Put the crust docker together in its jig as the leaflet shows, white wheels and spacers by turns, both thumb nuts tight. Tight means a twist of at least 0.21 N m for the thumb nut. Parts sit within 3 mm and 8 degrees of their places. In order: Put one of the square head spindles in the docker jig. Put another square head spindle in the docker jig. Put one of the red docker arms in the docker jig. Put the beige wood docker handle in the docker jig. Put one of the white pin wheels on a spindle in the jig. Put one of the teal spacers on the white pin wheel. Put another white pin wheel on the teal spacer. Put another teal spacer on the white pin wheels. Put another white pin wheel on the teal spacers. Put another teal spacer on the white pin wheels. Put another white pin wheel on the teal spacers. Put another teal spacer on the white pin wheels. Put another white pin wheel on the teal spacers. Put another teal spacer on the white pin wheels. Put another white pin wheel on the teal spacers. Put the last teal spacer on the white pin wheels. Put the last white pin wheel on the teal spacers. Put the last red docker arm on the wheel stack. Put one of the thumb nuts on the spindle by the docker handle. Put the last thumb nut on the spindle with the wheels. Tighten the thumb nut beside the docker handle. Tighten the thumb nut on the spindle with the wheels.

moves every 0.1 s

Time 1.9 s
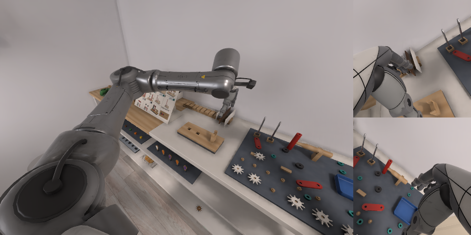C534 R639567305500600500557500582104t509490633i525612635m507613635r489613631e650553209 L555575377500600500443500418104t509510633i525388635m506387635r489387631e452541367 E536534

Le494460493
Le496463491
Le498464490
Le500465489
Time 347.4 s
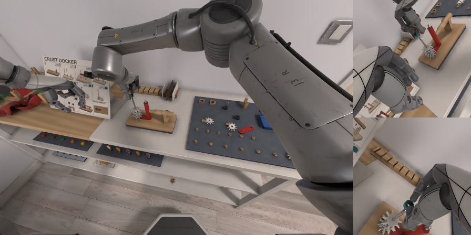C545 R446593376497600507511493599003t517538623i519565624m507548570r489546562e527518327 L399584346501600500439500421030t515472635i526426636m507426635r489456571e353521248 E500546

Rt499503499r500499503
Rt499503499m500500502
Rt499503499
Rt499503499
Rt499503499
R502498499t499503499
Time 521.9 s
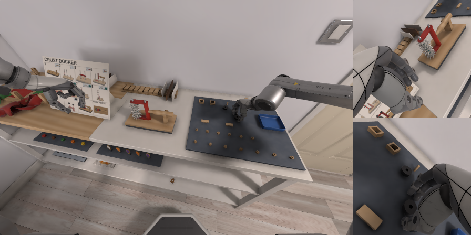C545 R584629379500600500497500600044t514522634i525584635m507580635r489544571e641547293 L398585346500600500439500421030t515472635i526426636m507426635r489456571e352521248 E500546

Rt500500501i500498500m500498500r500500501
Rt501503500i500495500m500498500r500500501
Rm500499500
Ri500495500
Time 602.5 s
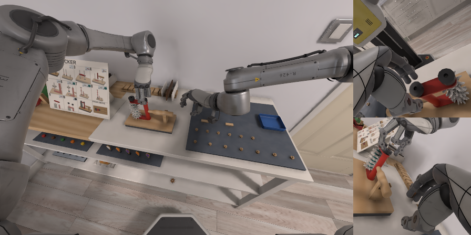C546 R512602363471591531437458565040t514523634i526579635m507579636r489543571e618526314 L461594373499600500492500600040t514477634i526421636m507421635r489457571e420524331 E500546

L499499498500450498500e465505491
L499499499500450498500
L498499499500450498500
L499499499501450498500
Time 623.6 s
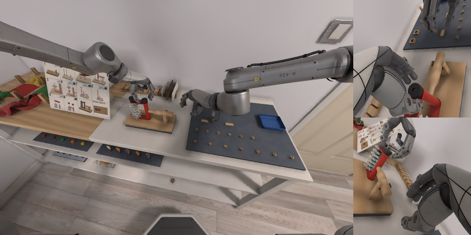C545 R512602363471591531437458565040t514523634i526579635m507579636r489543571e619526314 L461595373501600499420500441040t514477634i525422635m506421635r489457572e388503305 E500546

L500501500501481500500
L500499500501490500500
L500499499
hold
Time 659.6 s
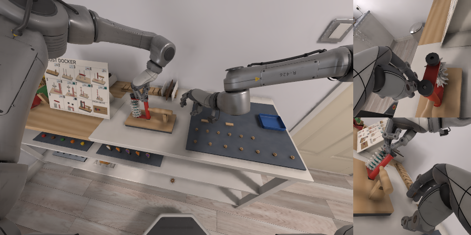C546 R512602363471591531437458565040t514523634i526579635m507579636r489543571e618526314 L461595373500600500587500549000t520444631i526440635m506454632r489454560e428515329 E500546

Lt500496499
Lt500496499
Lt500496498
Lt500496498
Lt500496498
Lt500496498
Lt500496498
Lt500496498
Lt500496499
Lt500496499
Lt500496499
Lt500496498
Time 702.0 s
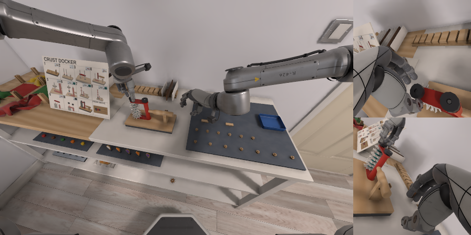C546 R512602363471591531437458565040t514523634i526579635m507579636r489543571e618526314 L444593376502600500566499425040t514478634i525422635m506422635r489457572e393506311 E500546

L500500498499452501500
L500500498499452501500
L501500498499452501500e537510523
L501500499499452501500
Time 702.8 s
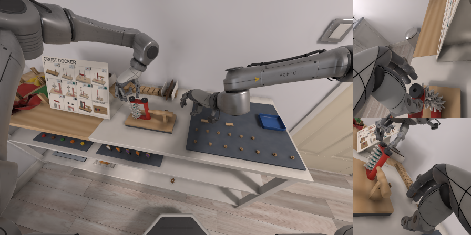C546 R512602363471591531437458565040t514523634i526579635m507579636r489543571e618526314 L444594375500600500590500543040t514478634i525422635m506422635r489457572e416515326 E500546

L501499499500452500500e510519510
L500500499500452499500
L500500499500453499500
L499500499500453499500
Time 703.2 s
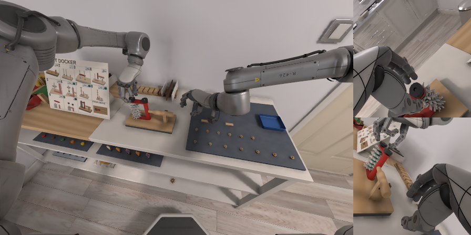C546 R512602363471591531437458565040t514523634i526579635m507579636r489543571e618526314 L445594376499600500534500594040t514478634i525422635m506422635r489457572e416522329 E500546

L500499499500452499500
L499500498500452499500e480514497
L499500498500452499500
L499499499500452498500
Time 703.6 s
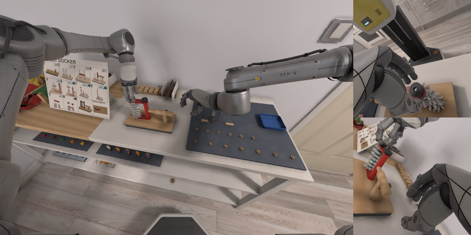C546 R512602363471591531437458565040t514523634i526579635m507579636r489543571e619526314 L445593376499600500466500594040t514478634i525422635m506422635r489457572e407526327 E500546

L499499499500452498500
L499500499500452498500
L500500499501453498500
L500500499501456499500
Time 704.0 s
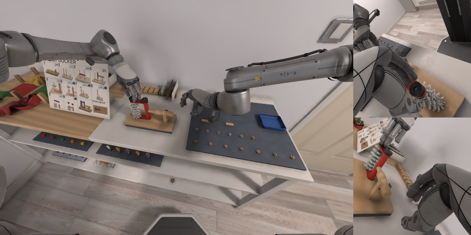C546 R512602363471591531437458565040t514523634i526579635m507579636r489543571e619526314 L445594376499600499414499551040t514478634i525422635m506422635r489457572e392526319 E500546

L500501498501462499500
L500501499501470498500
L500501499501477498500
L500501499501485499500
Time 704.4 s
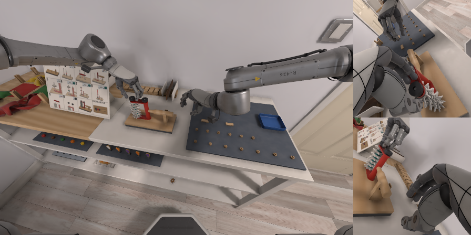C546 R512602363471591531437458565040t514523634i526579635m507579636r489543571e619526314 L445595376500600499401500513040t514478634i525422635m506422635r489457572e382524311 E500546

hold
hold
L501498499500500499500
Lt501496500i500504500m500502501
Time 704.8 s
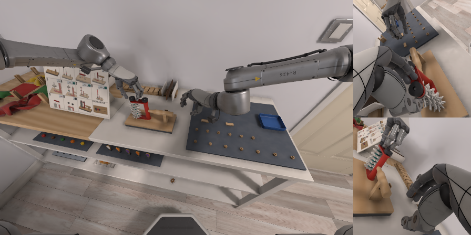C546 R512602363471591531437458565040t514523634i526579635m507579636r489543571e619526314 L445594376501600500401501510040t514478634i525422635m506422635r489457572e381523309 E500546

Lt501495500i500505500m500504501
Lt501495500i500505500m500504500
Lt501496500i500505500m500506500
Lt501496500i500505500m500506500
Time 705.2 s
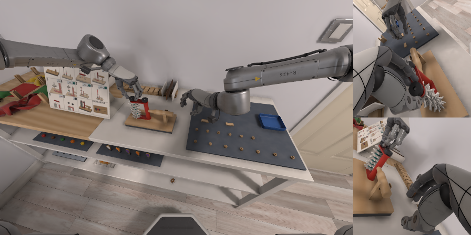C546 R512602363471591531437458565040t514523634i526579635m507579636r489543571e619526314 L445594376501600500401501510028t515472634i525428636m506427635r489457572e381524309 E500546

Lt501496500i500505500
Lt501496500i500501500m500506500
Lt500501500m500506500
L500500499500503500500t500497499i500503499m500502499
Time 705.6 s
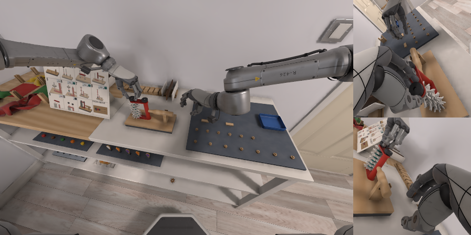C546 R512602363471591531437458565040t514523634i526579635m507579636r489543571e619526314 L445594376501600500401501510025t515472635i525429636m506432636r489457572e381524309 E500546

L500500499500507500500t501492498i500506499m500503498r500499498
L500500499500512500500t501489498r500500497
L500499498500516500500i499506498m500504498r500500497
L500499498500522501500t501489497i499507498r500500497
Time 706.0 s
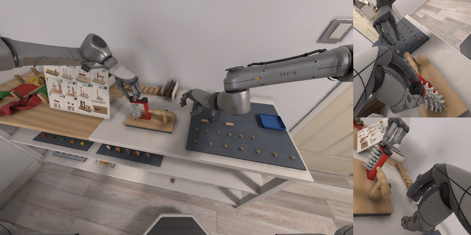C546 R512602363471591531437458565040t514523634i526579635m507579636r489543571e619526314 L445594376501600500404501529023t515470634i526430636m506432635r489457569e383525312 E500546

L501499499501527501500t501489497m500505498r500500497
L501499499500530500500t501488497i499508498r500500497
L500499499500531500500t501487497i498509498m500506498r500500497
L500499499500532501500t501486496m500506497r500499497
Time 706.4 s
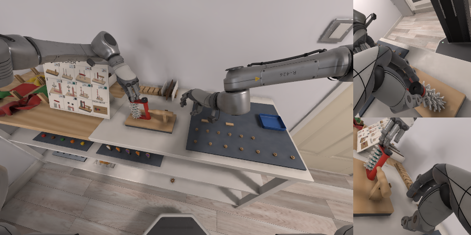C546 R512602363471591531437458565040t514523634i526579635m507579636r489543571e619526314 L445594376501600500426501567022t515469634i526430636m507432635r489456565e392528319 E500546

L500499498500532501500t501486496r500499497e532503519
L501499498500531501500t501486496i499509497r500499497
L501499499500531501500t501486496m500506498
L500499499500532501500t501486496r500499498
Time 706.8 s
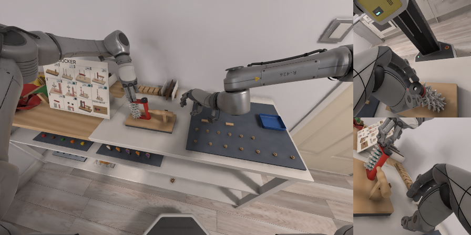C546 R512602363471591531437458565040t514523634i526579635m507579636r489543571e619526314 L445594376501600500463501593022t515469634i526430636m507432635r489455561e402529325 E500546

L500499499500532501500t501486496
L500499498501531501500t501486497r500498499
L500499498501531501500t501486497
L500499499500529501500t501486497
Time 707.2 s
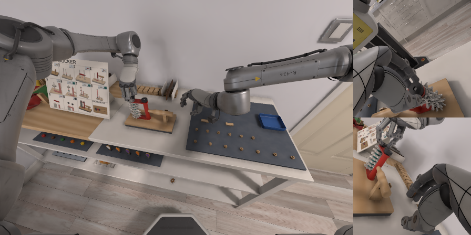C546 R512602363471591531437458565040t514523634i526579635m507579636r489543571e619526314 L445594376501600500508500600022t515470634i526430635m507432635r489453560e410528329 E500546

L500499499500525501500t501486496
L500499499500520501500t501486496
L499499499501515501500t501486496
L499499498501509501500t501486496
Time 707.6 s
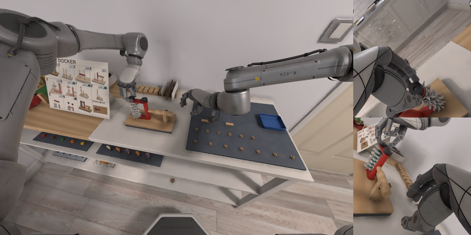C546 R512602363471591531437458565040t514523634i526579635m507579636r489543571e618526314 L445594376500600500534500594022t515469634i526430635m507432635r489453560e414525329 E500546

L500499498500504500500t501486496
Lt501486496
Lt501486496
Lt501486496
Lt501486496
L499499499t501486496
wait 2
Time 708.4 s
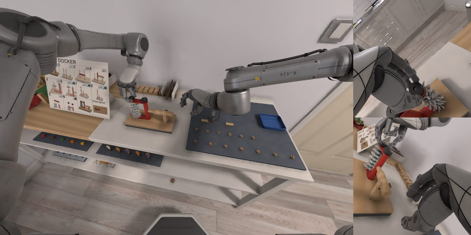C546 R512602363471591531437458565040t514523634i526579635m507579636r489543571e618526314 L445594376500600500536500593022t515469634i526430635m507432635r489453560e415525329 E500546

L499499499500504500500
L499499499500509500500e506496501
L499499498501514500500
L499499498501518500500
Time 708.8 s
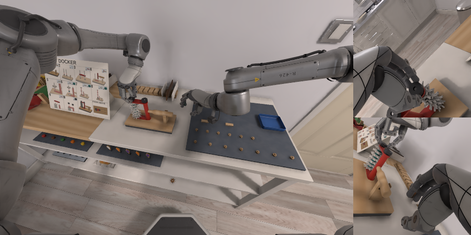C546 R512602363471591531437458565040t514523634i526579635m507579636r489543571e618526314 L445595376500600500546500589022t515470634i526431635m507432635r489453560e415524329 E500546

L499499499500523500500
L500499499500528500500
L500499499500530500500
L500499498501530500500
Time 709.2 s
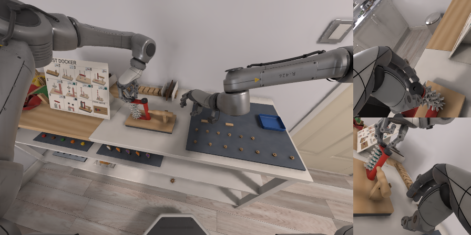C546 R512602363471591531437458565040t514523634i526579635m507579636r489543571e618526314 L444595376501600500576500565022t515470634i526431635m507432635r489453560e416519328 E500546

L499499499501530500500
L499499499500530501500
L499499499500529501500e498487494
L500499499501529500500
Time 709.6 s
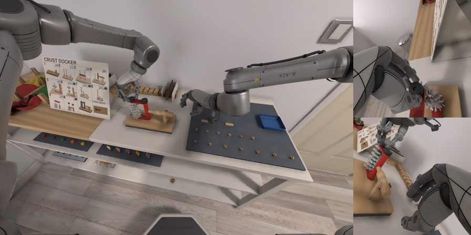C546 R512602363471591531437458565040t514523634i526579635m507579636r489543571e619526314 L444595376500600500596500527022t515470634i526431635m507432635r489453560e415513325 E500546

L499499498500530500500
L499498499500530500500
L499499499500529500500
L500499499501529500500
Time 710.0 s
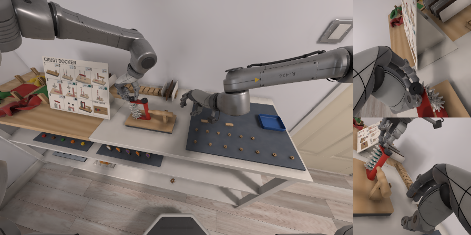C546 R512602363471591531437458565040t514523634i526579635m507579636r489543571e619526314 L444595376500600500599500484022t515470634i526431635m507432635r489453560e410509321 E500546

L500499499501526500500
L500499499500521500500
L500499499500515500500
L500498499500511499500
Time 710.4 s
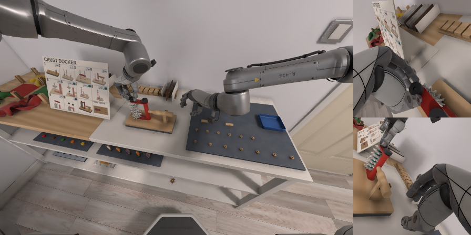C546 R512602363471591531437458565040t514523634i526579635m507579636r489543571e619526314 L444595376500600500588500453022t515469634i526431635m507432635r489453560e404507318 E500546

L500498499500506499500
hold
L500499498
hold
hold
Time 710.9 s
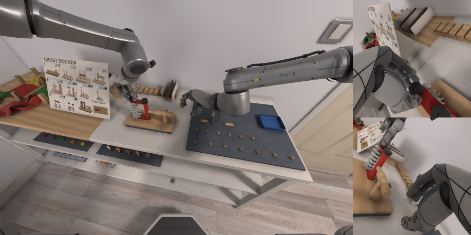C546 R512602363471591531437458565040t514523634i526579635m507579636r489543571e619526314 L444595376500600500586500449022t515469634i526431635m507432635r489453560e403507317 E500546

L500499499500504500500
L500499499500509500500
L499499499501514500500e493497494
L499499499501518500500
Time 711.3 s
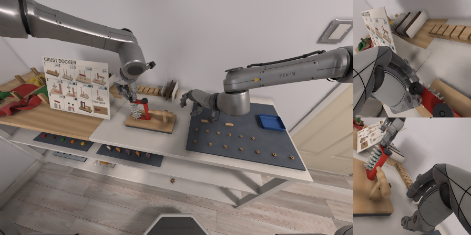C546 R512602363471591531437458565040t514523634i526579635m507579636r489543571e619526314 L444595376500600500579500439022t515469634i526431635m507432635r489453560e401506315 E500546

L500498499500524500500
L500499499500528500500
L500499499500529499500
L500499499500530499500
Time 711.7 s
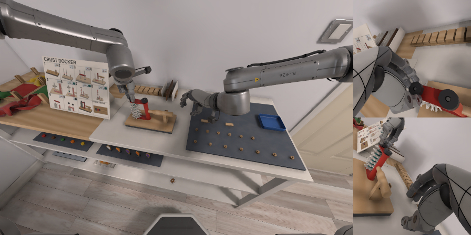C546 R512602363471591531437458565040t514523634i526579635m507579636r489543571e619526314 L444595376500600500551500414022t515469634i526431635m507432635r489453560e393506310 E500546

L500499499501530499500
L500499498501530499500
L500499499500529500500e479507485
L500498499500529500500
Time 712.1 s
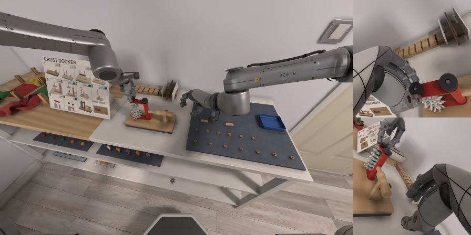C545 R512602363471591531437458565040t514523634i526579635m507579636r489543571e619526314 L444595376500600500510500401022t515469634i526431635m507432635r489453560e383508303 E500546

L500498499500530499500
L500499499500529499500
L500499499500526499500
L501498499500521499500
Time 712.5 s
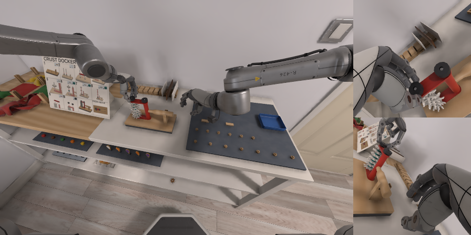C546 R512602363471591531437458565040t514523634i526579635m507579636r489543571e619526314 L444595376499600500470500405022t515469634i526431635m507432635r489453560e376513298 E500546

L501498499500516499500
L501499499500512499500t502485496i498509497m500504498
Le498505501
L501498498500502499500
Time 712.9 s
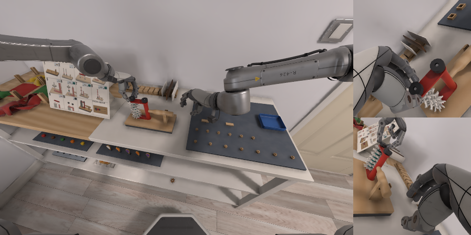C546 R513602363471591531437458565040t514523634i526579635m507579636r489543571e619526314 L444595376500600500453500411022t515469634i526430635m507432635r489453560e373517297 E500546

L501498498
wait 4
L502498498
hold
hold
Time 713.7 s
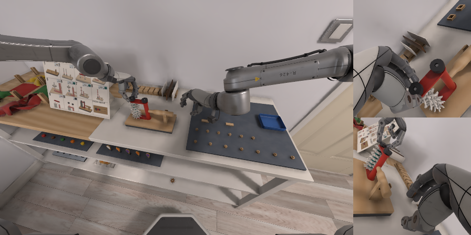C546 R512602363471591531437458565040t514523634i526579635m507579636r489543571e619526314 L445595376501600500453500412022t515469634i526431635m507432635r489453560e373517297 E500546

Lt503483495i499510497m500506498
Lt503478493i498513496m500508497
L501498499500502500500t503477492
L501498499500503500500t503477493m500509497
L501498499500505500500t503477493
L502498499500506500500t503478493i498514496
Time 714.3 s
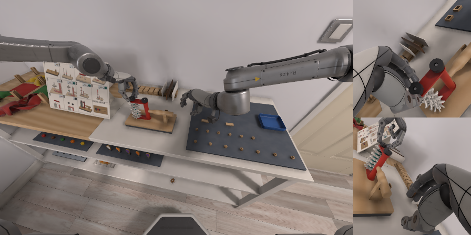C546 R512602363471591531437458565040t514523634i526579635m507579636r489543571e619526314 L445595376501600500450500414021t515469634i525431635m507432635r489453560e372518297 E500546

L502499499500506500500t503477493e495518503
L502499498500504500500t503477493e491529503
L501499498500503500500t503477493i498513496e490535503
Lt503477492e492534503
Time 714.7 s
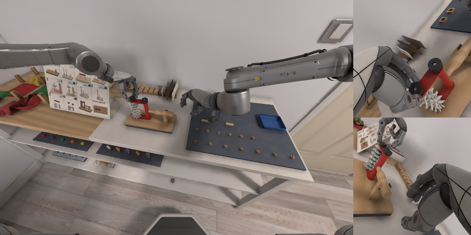C546 R513602363471591531437458565040t514523634i526579635m507579636r489543571e619526314 L445594376501600500445500417021t515469634i526431635m507433635r489453560e369527297 E500546

L500499499t503477492
Lt503477493
Lt503477493
Lt503477493
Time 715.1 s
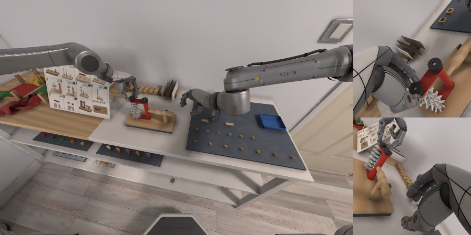C546 R512602363471591531437458565040t514523634i526579635m507579636r489543571e619526314 L445594376501600500444500417021t515469634i526431636m507433635r489453560e367532297 E500546

Lt502483495i498510497m500506498
Lt501494498i499503499m500502499
Lt500501500i500499500m500499500
hold
Li500499500m500499500
Lt500500499m500499500
Lt500502500i500497500m500497500
Lt499506500i500494500m500492500r500501503
Lt499507500i500493500m500491500r500503506
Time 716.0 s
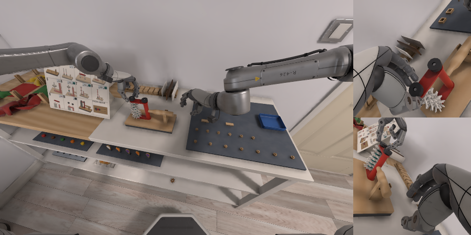C546 R512602363471591531437458565040t514523634i526579635m507579636r489543571e619526314 L445594376501600500444500417033t514475634i526425636m507426636r489454562e367532297 E500546

Lt499504500r500503507
Lr500502507
Lr500501505
L501499498500499500500
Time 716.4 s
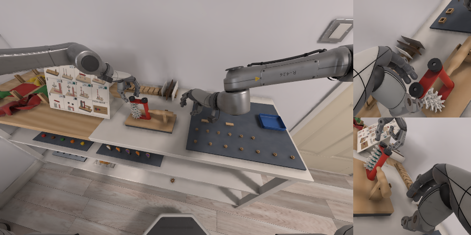C546 R512602363471591531437458565040t514523634i526579635m507579636r489543571e619526314 L445594376501600500444500417040t514477634i526421636m507421636r489457570e367532297 E500546

L501498499501494500500r500500502
L500497499501487500500m500501500
L500496498500479500500
L501497498499472500500
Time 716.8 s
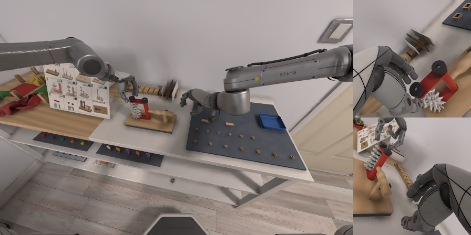C546 R512602363471591531437458565040t514523634i526579635m507579636r489543571e619526314 L444594376501600500464500407040t514477634i526421636m507422636r489457571e368529297 E500546

L502497499499464501500
L501497499500457501500
L501497499501454501500
L501498499500454501500
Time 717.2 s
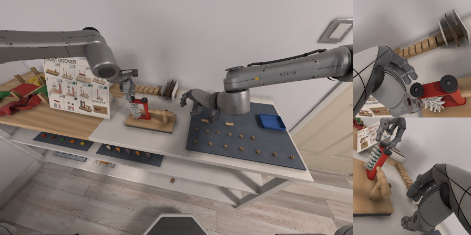C545 R512602363471591531437458565040t514523634i526579635m507579636r489543571e619526314 L444593376502600500524500403040t514477634i526421636m507422636r489457571e375523304 E500546

L501499499500453502500
L501499499499453502500
L501499499499454502500
L501499498499454501500
